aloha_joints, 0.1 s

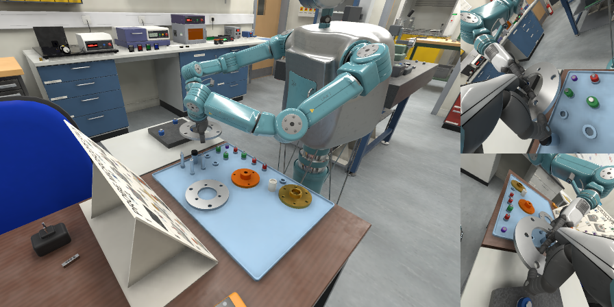R joints 76 32 -68 82 93 -65 -44, 550 -93 89, 0 1 -100, 10 99 1, 22, tips 16 21 108, 17 72 108, 6 45 63. L joints 65 8 -38 66 69 -89 -60, 565 35 88, 0 -1 -100, 10 99 -1, 22, tips 17 -22 107, 17 -73 108, 7 -45 62. Torso joints 226. Base. Camera 698 805 514, -26 -81 -53, -96 29 3
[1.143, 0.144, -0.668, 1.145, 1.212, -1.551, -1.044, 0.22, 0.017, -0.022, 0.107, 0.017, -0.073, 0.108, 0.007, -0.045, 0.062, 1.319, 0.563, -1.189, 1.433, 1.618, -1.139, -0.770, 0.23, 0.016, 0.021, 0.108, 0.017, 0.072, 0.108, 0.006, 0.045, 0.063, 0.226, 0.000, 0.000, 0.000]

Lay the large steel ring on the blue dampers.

[1.142, 0.147, -0.665, 1.152, 1.217, -1.555, -1.041, 0.06, 0.017, -0.035, 0.103, 0.020, -0.057, 0.100, 0.007, -0.045, 0.062, 1.322, 0.564, -1.189, 1.438, 1.614, -1.140, -0.760, 0.08, 0.018, 0.037, 0.102, 0.019, 0.057, 0.102, 0.006, 0.045, 0.063, 0.226, 0.027, -0.051, 0.000]
